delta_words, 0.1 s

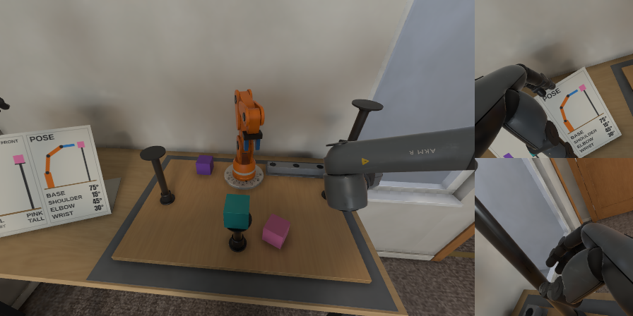R 334 348 451, 7 41 91, 100 1 -8, 23, tips 17 25 124, 25 65 125, 6 65 125, -14 43 57. L -538 166 373, 17 99 4, 25 0 -97, 96, tips 17 13 122, 29 -106 123, 6 -107 125, -13 -40 67. Base. Head 1 36. Camera 530, 0 59 81, 100 0 0

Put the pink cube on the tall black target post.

R left 10 up 6 near 24 tipnear 2 ccw 3 open 12t500493500i501508500m500509500r500498506 L right 0t500500500r500500500 B500500500 E500500
